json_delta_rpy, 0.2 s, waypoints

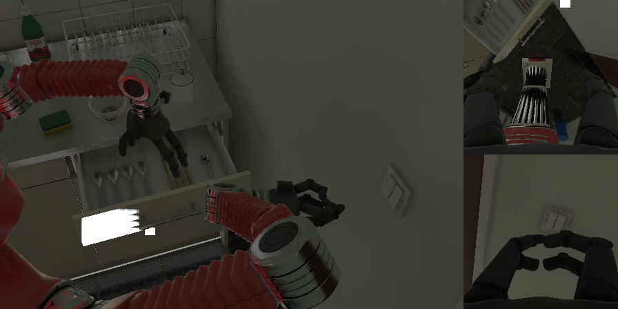R 481 -500 496, 49 -86 -14, 79 51 -34, 0, tips 0 0 147, 18 11 109, -18 11 108, -18 -11 108. L 466 -62 454, 1 1 -100, 0 -100 -1, 126, tips 18 73 147, 18 -73 147, -18 -73 147, -18 73 147. Camera -183 -583 1329, 61 30 -73, 44 -90 0

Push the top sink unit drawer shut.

{"right": {"position": {"x": -0.1, "y": 0.1, "z": 0.5}, "thumb": {"thumb_x": -0.2, "thumb_y": 0.1, "thumb_z": -0.3}, "index": {"index_x": 0.0, "index_y": -0.3, "index_z": -0.4}, "middle": {"middle_x": 0.0, "middle_y": 0.4, "middle_z": -0.2}, "ring": {"ring_x": 0.0, "ring_y": -0.4, "ring_z": -0.2}}, "left": {"position": {"x": -5.2, "y": 6.6, "z": -18.8}, "rotation": {"roll": 1.7, "pitch": -1.1, "yaw": -0.6}, "grip": 0.96, "thumb": {"thumb_x": 0.0, "thumb_y": -4.0, "thumb_z": -0.1}, "index": {"index_x": 0.0, "index_y": 5.1, "index_z": 0.0}, "middle": {"middle_x": 0.0, "middle_y": 5.1, "middle_z": 0.0}, "ring": {"ring_x": 0.0, "ring_y": -5.1, "ring_z": 0.0}}}
